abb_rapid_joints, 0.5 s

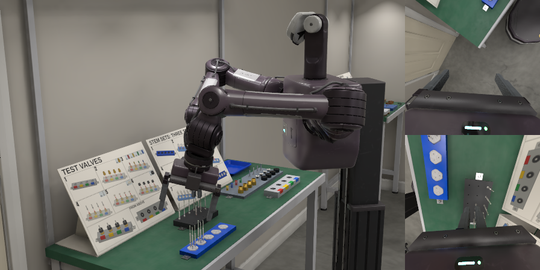R joints 111 35 -124 114 -63 6 -79, 426 -151 910, 1 0 -100, 89 -45 1, 12. L joints 143 70 -138 101 -74 18 -159, 500 384 1061, 23 -14 -96, -96 12 -25, 110. Torso joints 738. Base. Camera 571 1554 1519, -10 -97 -22, -99 10 -2
T_ROB_R: MoveAbsJ [110.8,35.4,-124.3,113.7,-63.5,6.5,-78.6], vmax, fine, tool0;
T_ROB_R: g_MoveTo 11.6;
T_ROB_L: MoveAbsJ [143.4,69.7,-137.7,101.0,-74.1,18.1,-159.3], vmax, fine, tool0;
T_ROB_L: g_MoveTo 110.0;
Set_torso [738.1];
Set_base [0.0,0.0,0.0];

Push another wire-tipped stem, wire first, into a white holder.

T_ROB_R: MoveAbsJ [107.3,38.0,-127.7,111.7,-60.5,3.1,-87.0], vmax, fine, tool0;
T_ROB_L: MoveAbsJ [143.4,69.7,-137.7,101.1,-74.1,18.0,-159.3], vmax, fine, tool0;
